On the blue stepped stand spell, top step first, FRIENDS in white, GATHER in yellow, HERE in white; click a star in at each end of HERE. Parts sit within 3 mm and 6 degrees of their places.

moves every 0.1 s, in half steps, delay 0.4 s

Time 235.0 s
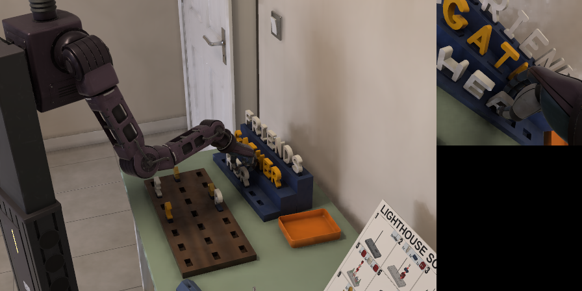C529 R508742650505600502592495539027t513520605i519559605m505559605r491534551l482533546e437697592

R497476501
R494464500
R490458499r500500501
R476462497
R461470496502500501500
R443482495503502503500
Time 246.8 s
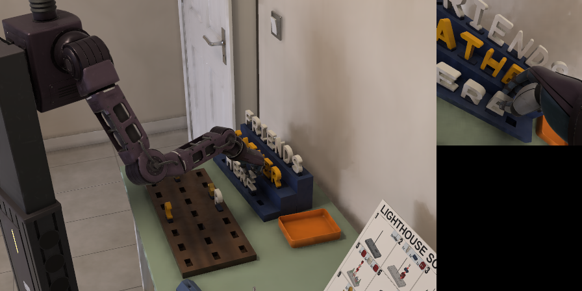C529 R514737636498599517594496533008t512529605i521550605m506550606r492536547l482535543e444691574

R501502504
hold
R499504502
R499506502
R500508500
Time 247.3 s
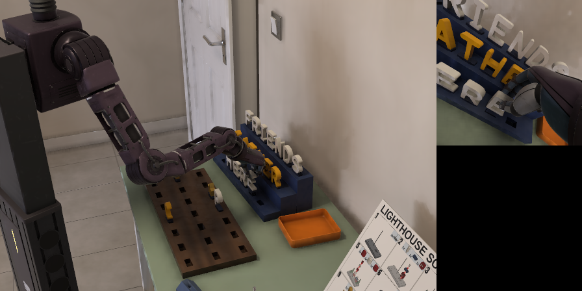C529 R514737636498599517594496534008t513529605i521550605m506550606r492536547l482535543e444691574

R500508500
R498508499
R497508501t505522491m499488494
R497510501
R497508501
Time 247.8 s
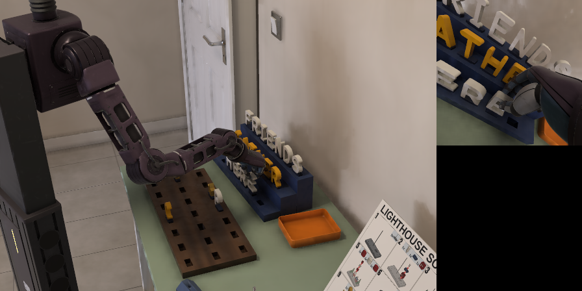C529 R514739636498599517594496534008t513529605i521550605m506550606r492536547l482535543e444691575

R497506501
hold
hold
Rt502514495i498493498m499493497
Rt500502500i500499500m500499500
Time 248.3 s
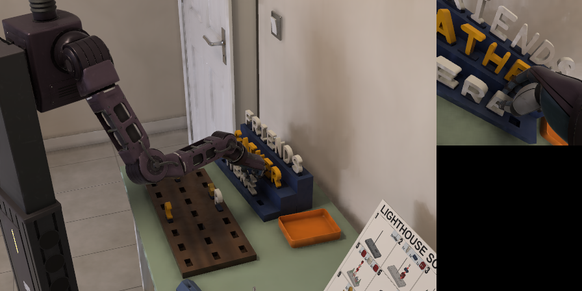C529 R514741636498599517594496534008t514529605i521550605m506550606r492536547l482535543e444691575

Rt500498500i500502500m500502500
Rt500496500i500504500m500504500
Rt501492499i500508499m500508499r500499501l500500501
Rt500492499i500508499m500508499r500500503
Rt500495500i500505500m500505500r500499504l500498504
Rt499498500i499501501r500497504l500499503
Rr500498505l501498505
Rm500499500
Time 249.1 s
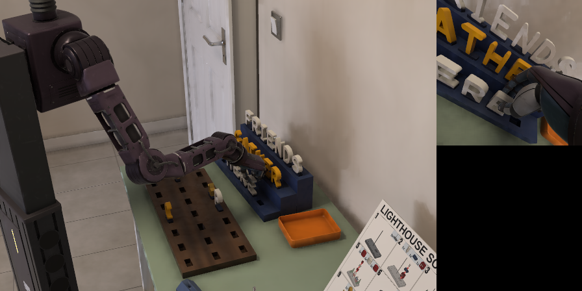C529 R514742636498599517594496534017t513525605i521554605m505554605r492536547l482535543e443692576

Rr500501503l501499503
Rr500500502
hold
R500494500
R499484502
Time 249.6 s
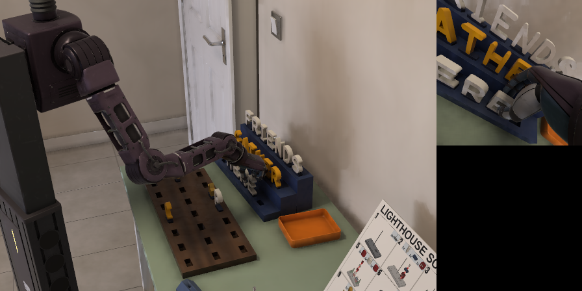C529 R514742636498599517594496534027t513520604i520558606m505559605r492533554l482533548e443692576

R497472501
R493462502
R482458503498500499500
R468466502494500498500
R449476503489502496500
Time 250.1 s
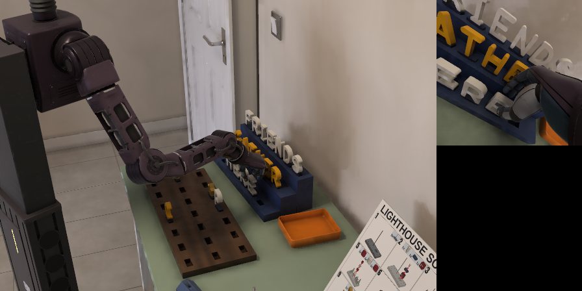C529 R514740636498599517594496534026t513520604i520558606m505558605r492533556l482532550e444691575

R430486503483502493500
R421496504480502491500
R417502503479502493500
R420506506479504493500
R429512505483502495500
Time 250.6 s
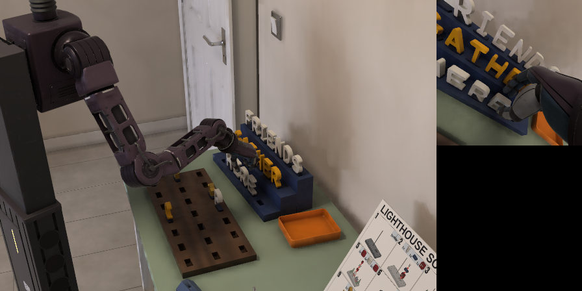C529 R506731636501599512594495533026t513520604i520558606m505558605r492533556l482532550e440692573

R442520505487502496500
R459532504
R473540504496500499500
R489544503
R497546503
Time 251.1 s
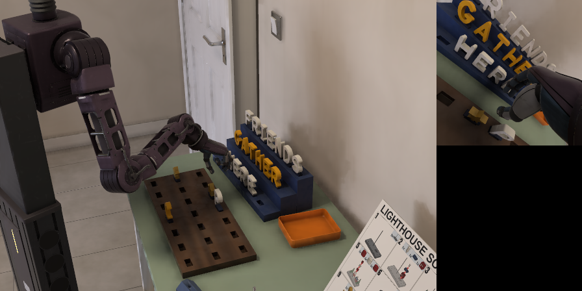C529 R487733636507600495595495532026t513520604i520558606m505558605r492533556l482532550e427696574

R499542502
R499536502e503500503
R499528502
R500518500
hold
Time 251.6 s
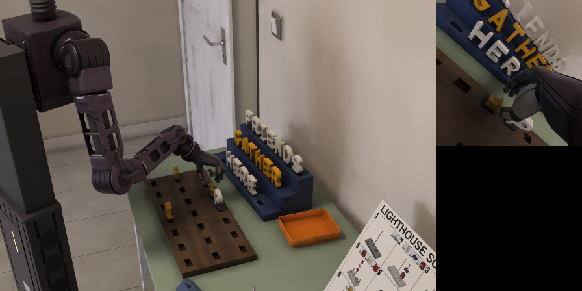C529 R482744637508599492595495532026t513520604i520558606m505558605r492533556l482532550e421698575

hold
R499500502
hold
Rt500505500i500494500m500495500
hold
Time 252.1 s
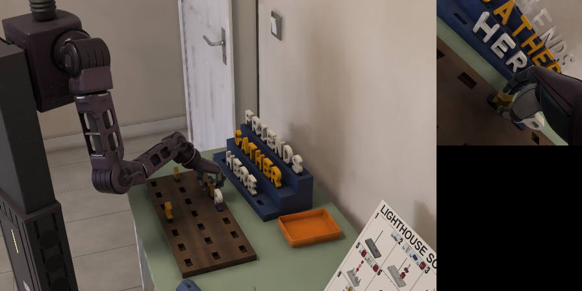C529 R482749637508599492595495532026t513520604i520558606m505558605r492533556l482532550e421698576

Rt500505500i500494500m500495500
Rt500504500i500493500m500495500
Rt500504500i500494500m500495500
Rt500504500i500493500m500495500
Rt500499500i500498499m500494500
Rt500505499i499495499m500498499
Rt502517494i498491496m499494496r500501498l500501499
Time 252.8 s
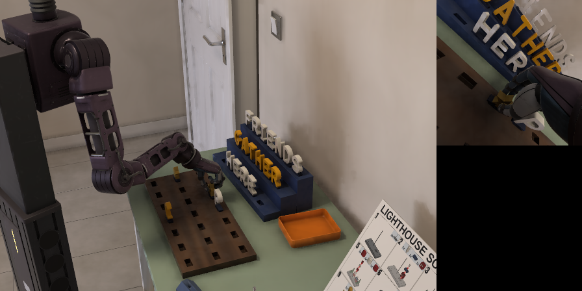C529 R482749637508599492595495532015t513525604i520551606m505553605r492533556l482532550e421698576

Rt503529488i497487494m499491494r500500497l500500498
Rt504531486i497485493m499488493
Ri497484493m499487494r500500498l501500498
Rr500500498l501500498
Rr500500498
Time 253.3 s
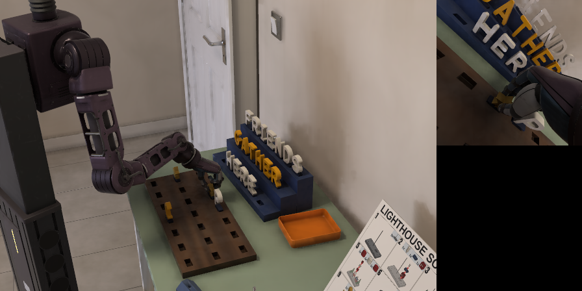C529 R482749637508599492595495532010t513525605i520547606m505548605r492534555l482533550e421698576

Rr500500498l500500498
R497498501
R497494501r500500498l500500498
R497486501
R497476501
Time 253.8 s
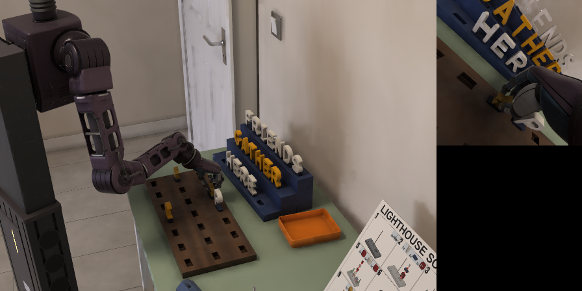C529 R483749637508599492595495532008t513526605i524546605m504548605r492534552l483533547e421698576

R499464502i492485493r499501498l500501499
R499452502
R499442502
R500438500t506531485r500501499l500501499
R501438504
